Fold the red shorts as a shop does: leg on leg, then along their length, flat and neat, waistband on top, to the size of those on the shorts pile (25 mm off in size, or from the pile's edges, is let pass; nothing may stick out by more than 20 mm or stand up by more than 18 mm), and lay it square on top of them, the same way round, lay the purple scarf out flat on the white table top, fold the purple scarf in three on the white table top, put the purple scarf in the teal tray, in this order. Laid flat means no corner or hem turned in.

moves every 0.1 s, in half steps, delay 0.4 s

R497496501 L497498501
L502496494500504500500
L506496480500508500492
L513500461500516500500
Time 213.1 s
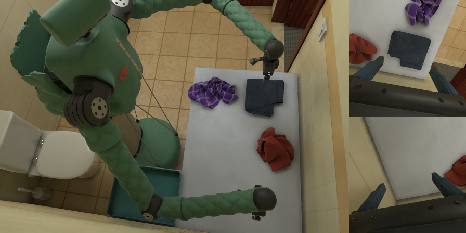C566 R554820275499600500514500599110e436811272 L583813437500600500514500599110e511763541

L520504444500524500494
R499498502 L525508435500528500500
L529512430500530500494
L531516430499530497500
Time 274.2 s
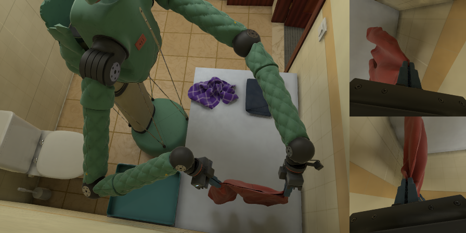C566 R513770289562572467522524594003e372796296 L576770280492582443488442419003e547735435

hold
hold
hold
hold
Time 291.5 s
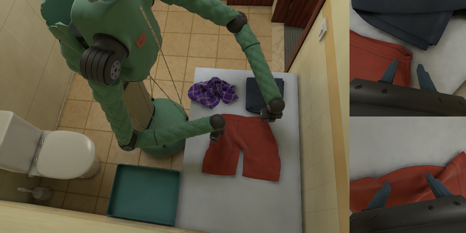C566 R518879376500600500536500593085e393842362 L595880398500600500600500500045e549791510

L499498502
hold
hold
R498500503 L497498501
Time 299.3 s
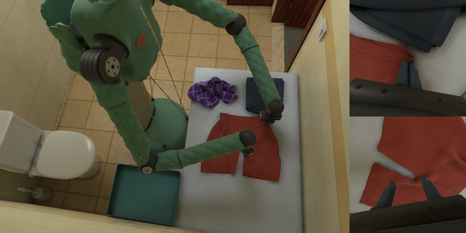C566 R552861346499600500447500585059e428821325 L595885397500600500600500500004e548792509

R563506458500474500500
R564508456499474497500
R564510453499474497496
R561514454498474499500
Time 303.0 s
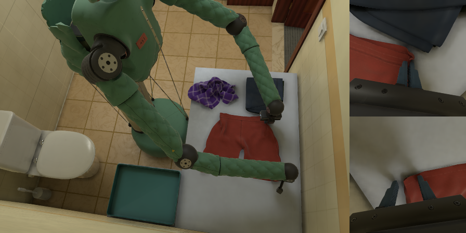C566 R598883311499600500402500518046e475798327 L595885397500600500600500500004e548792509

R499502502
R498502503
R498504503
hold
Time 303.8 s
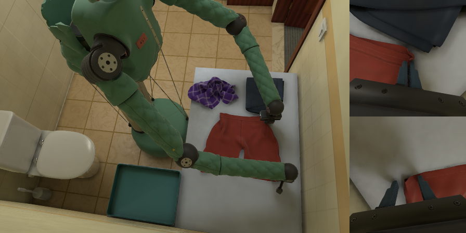C566 R598885311499600500402499518046e476798328 L595885397500600500600500500004e548792509

hold
hold
hold
R498502503498500499490
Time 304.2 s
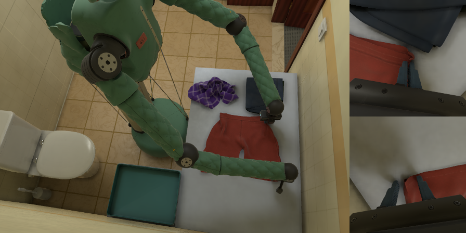C566 R598885311499600499402499518035e476797328 L595885397500600500600500500004e548792509

hold
R499504502500500500497
R499502502
hold
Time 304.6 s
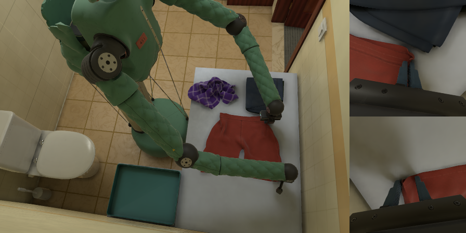C566 R598885311499600500402499518025e476798328 L595885397500600500600500500004e548792509

hold
R496502502499500497490
hold
R496504502498500499497
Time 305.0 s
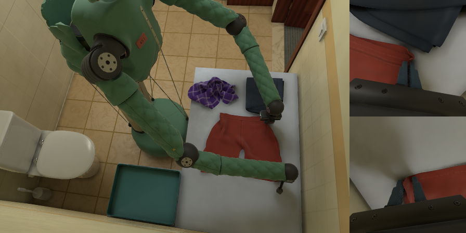C566 R598885311499600500402499518022e476797328 L595885397500600500600500500004e548792509

R498502503
R498502503500500500495
R498502503500500500495
hold
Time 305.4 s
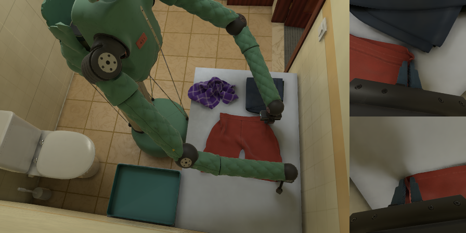C566 R598885311500600500402500518010e476798328 L595885397500600500600500500004e548792509

hold
R496504502
hold
R496502502
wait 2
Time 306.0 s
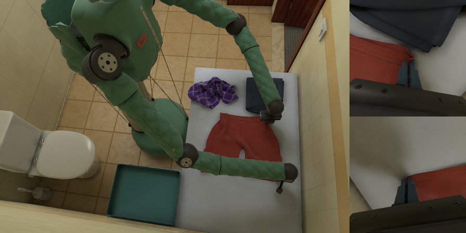C566 R598885311500600499402500518003e476798328 L595885397500600500600500500004e548792509

hold
hold
hold
R496504502
hold
R496502502
hold
hold
hold
hold
R496504502
hold
R496502502
hold
hold
hold
R496504502
hold
R496502502
hold
hold
hold
hold
R496504502
hold
R496502502
hold
hold
hold
hold
R496504502
hold
R496502502
hold
hold
hold
R496504502
hold
R496502502
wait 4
R496494502 L498496503
R495484504 L498486503
R492468505 L495476504498502499500
R490454505 L492466505498504499500
R485446505 L490462505
R482446505501498498500 L488462504500502500500
R479448503 L485462505500504500500
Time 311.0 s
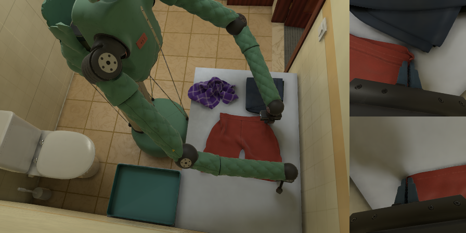C566 R598884311499600499402500518003e475798327 L595884397500600500600500500004e548792510

R477450506 L483464503
R471452507 L479466503500504500500
R466452509 L475466505
R460452507500498500500 L471466507500504500500
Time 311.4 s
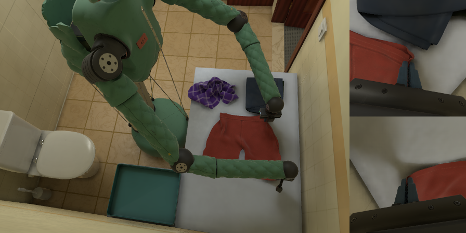C566 R596874312500600499401500517003e469798322 L593877398500600500600500498004e549790513

R457454508 L470468506
R454458508 L468470505500504500500
R450462510 L470470506e506492499
R447466511 L467474507500502500500
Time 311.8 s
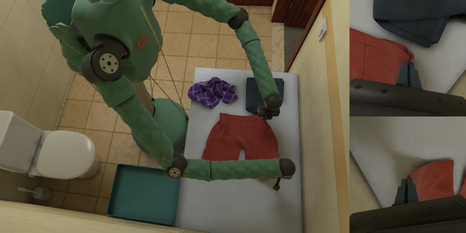C566 R590864313501600499401501517003e462799316 L589870398501600500600499495004e550789517

R447466508500498500500 L463476509501504498500
R445470507501498496500 L458480509499504494500
R443470506499500490500 L458478509498504492500
R439476510498500489500 L457480508499502490500
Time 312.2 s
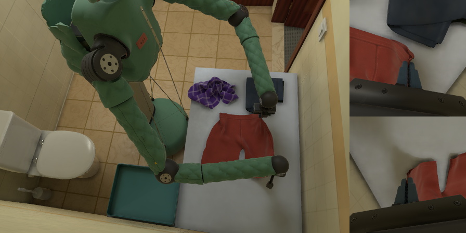C566 R580855314501600499401501516003e452799310 L583864399501600499600499493004e551787521

R435480512498498489500 L457484508499502487500
R433484511499498490500 L456490509499504487500
R435488512499500490500 L456492509499504490500
R436492513498500489500 L457492508499504490500
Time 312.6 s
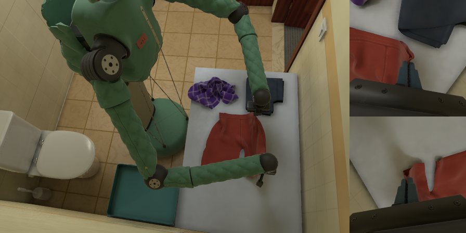C566 R569849316505600499401505515003e439800304 L574859400505600499599495491004e551787525

R439496513498498489500 L457494508500504488500
R436496511499498490500 L454498508499504487500e497504501
R435498512499500490500 L453500510498502489500
R436504513499500487500 L453502510499502490500
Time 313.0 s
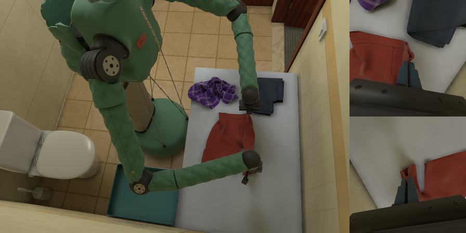C566 R554846318513599498402513514003e422800299 L565857402513599498598487488004e549788528

R436510513499498487500 L454504508500504488500
R439514510498498489500 L457508508499504487500
R441516509498498489500 L460510510499502487500
R445518512498500489500e440494501 L465512510499502487500
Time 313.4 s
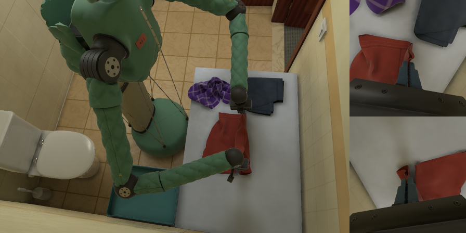C566 R541846320521598496403521513003e406798295 L556857403522598497597478486004e548789530

R447520511499500490500 L464512508500504488500
R452524512499498490500 L467514507499504490500
R454524508498498489500 L470516506499502490500
R466520509498500492500 L477514506498502492500
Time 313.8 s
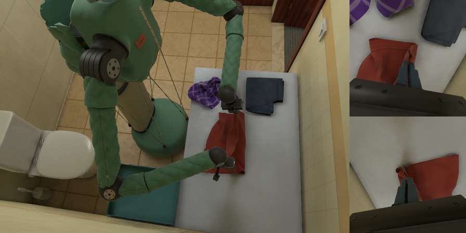C566 R528849322530595495405530512003e390795292 L547858404530595496594470485004e546792531

R477514506499500494500 L483510503499502494500
R489506502 L491504503
R496502502 L496500502501500498500
hold
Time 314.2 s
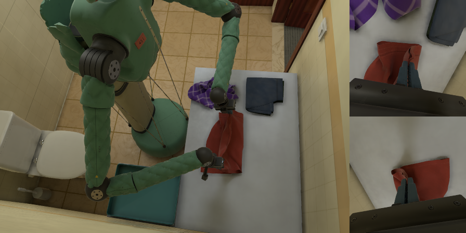C566 R518854324537593494408537511003e376792292 L540862405537593495591462483004e544795531

hold
hold
hold
hold
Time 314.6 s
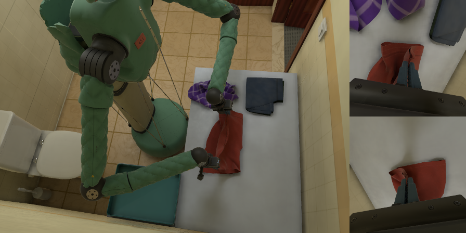C566 R515857324539592494409540511003e373791292 L537864406540592494590460482004e543797531

R491504503499500494500 L495502504498500496500
R483512503498500492500 L491506503498500492500
R473524504497500486500 L482514502500502486500
R465536506496498481500 L477522502499504480500e493512481
R461546505495498478500 L476528504498504477500
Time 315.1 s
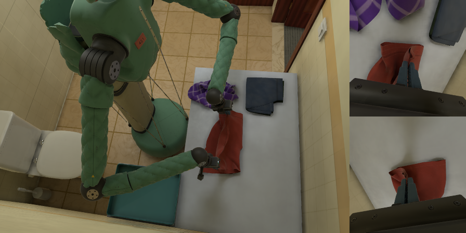C566 R515857324539592494409540511003e373791292 L538864406540592494590460482004e543797531

R462550504496498476500e442516534 L478532505498502477500
R468556505495500471500 L481536504498502477500
R472556506495500471500 L483536503498504477500
R477544506495500475500 L488528504500502481500
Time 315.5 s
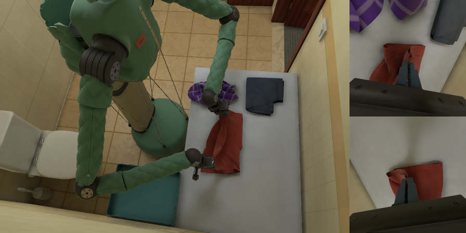C566 R510862325548588493413548510003e364790294 L535867406548587493585451481004e541799529

R484532506496500481500 L493522503499502487500
R491516506 L496510502
L498504503499500497500
hold
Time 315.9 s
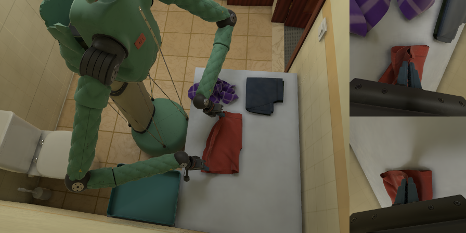C566 R503874325564576491424564507003e351795304 L531875406562578491576438480004e537803527

R499498502
hold
hold
hold
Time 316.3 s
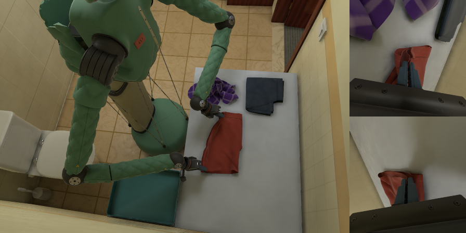C566 R501879326570571490430571506003e345799310 L530878406566574490572433480004e536805526

R499496502500500500515 L499496502500500500515
L499498502500500500514
hold
hold
hold
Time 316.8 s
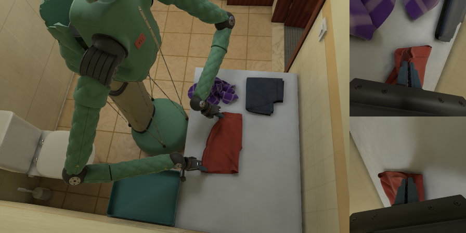C566 R501879326570571490430571506003e345799310 L530878406566574490572433480004e536805526

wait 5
R501498503
hold
hold
hold
hold
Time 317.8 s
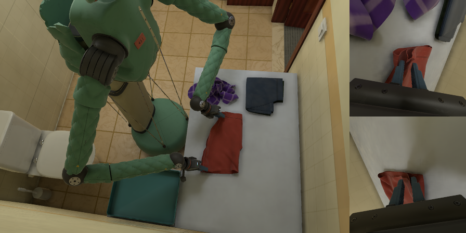C566 R501879326570571490429571506018e345799310 L530878406566574490572433480018e536805525

hold
R493494503 L493494503
R485490505500500500504 L485492505500500500504
R475486505 L475488505e501500491
R467484507 L470484506
R470480506 L470480506
R475478505 L472478506
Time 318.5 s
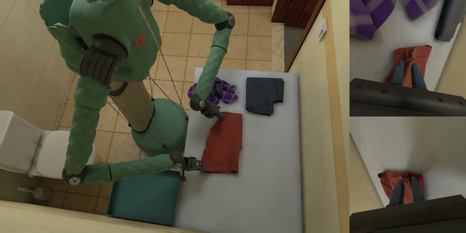C566 R500879326570571490429571506018e345799310 L529878406566574490572433480018e536805525

R483476503503504502500 L480474506499498504500
R491474506506508506500 L487474506499498509500
R496470509510510511505 L491470513500496514505
R501464517512512515504 L493466522501496517504
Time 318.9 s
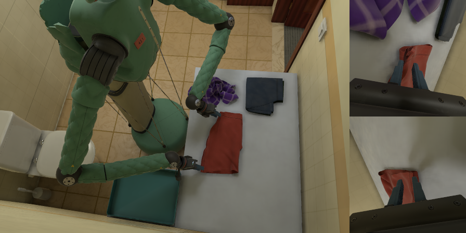C566 R494876327570571490429571506022e340795309 L523875407566574490572433480022e535806525

R502460523514516519500 L495462530500494519500
R503462528514516519505e529512493 L494460534498494518500e510482535
R505462532513514516500 L495458537498494518500
R506462535513514516505 L496458538500494519505
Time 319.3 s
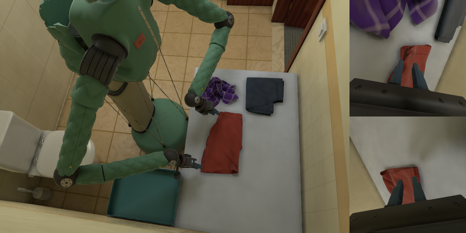C566 R493870328565575490426566514022e339791307 L520869409560579492577439481022e535806527

R508466532513516516500 L496464538500494519500
R508472532513520516500 L499468538500492519507
R511474534513524516500 L500472536498490518500
R514474533513526516504 L505472537497486515500
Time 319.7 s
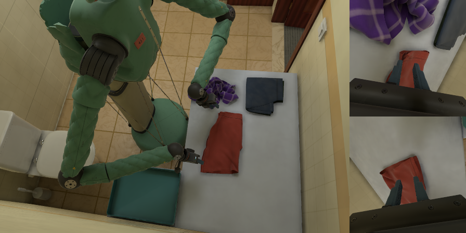C566 R494862334554584491421554530031e344793305 L519861416549587493586450485026e537802536

R516476534512528515500 L508472539497486515500
R518478535512528515500 L510474540497486515504
R521478540512528515500 L512474541497486515500e502480542
R523478541513528513504 L512476541497486515500
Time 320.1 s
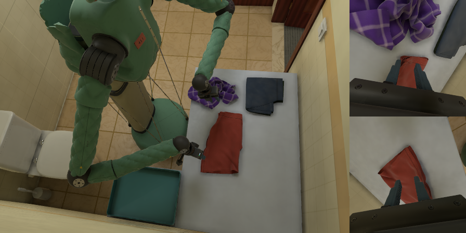C566 R496857340542590493422540547035e351800308 L519854424537593495592462492033e537799545

R525480542513528513500 L514478540497486515500
R524484537510524514500 L513482539497486515503
R518488531508518510500e553540539 L511486531498490511500
R511490524506514506500 L507488522500494507500
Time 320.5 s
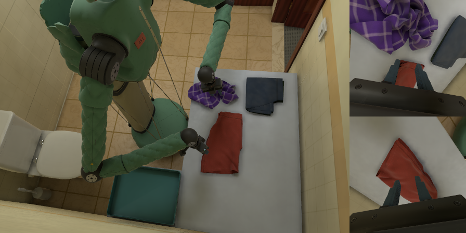C566 R501852348531595494430527566039e362811315 L522849432527596497596473502037e536796554

R503494514502508504500
R499496504499502502504 L499496504500498500500
R499498502500500500500 L499498502
L499498502500500500500
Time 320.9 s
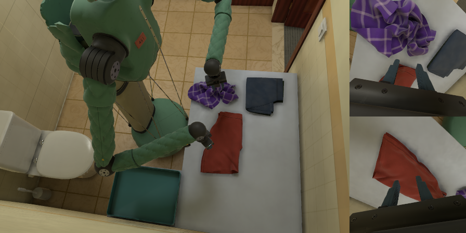C566 R505850355522597497440516578039e373821324 L525846439518598497598482511040e535793564

hold
R497498501500500500497
hold
hold
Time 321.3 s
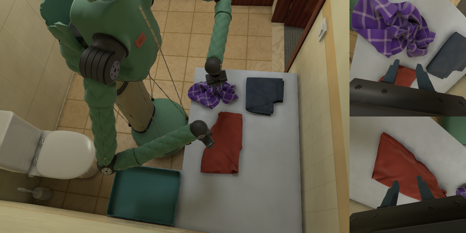C566 R506849356521598497442515580043e375823326 L525845440517598498598483512040e535792565

hold
hold
hold
L497498501
R497498501 L498498499
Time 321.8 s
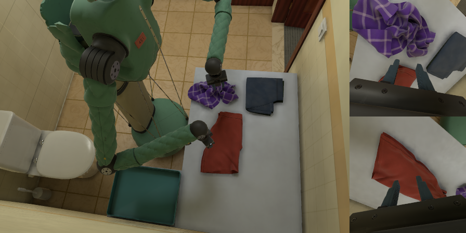C566 R506849356521598497442515580040e375823326 L525845440517598498598483512040e535792565

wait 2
R499498502
hold
R503498507 L498498503
R506498516500504500500 L499496504500504500500
R515500529501508503500 L502496508501508503504
R523504539501512503500 L507494512501510503500
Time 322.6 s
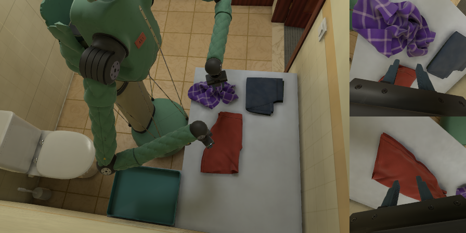C566 R506850356521598497442515580040e375823326 L525845439517598498598483512040e535792565

R528506545502514504500 L507494514501514503500
R532506550502514504500 L509494515502516504500
R532506550502514504505 L510494514502516504500
R530508549502516504500 L513494513501514503500
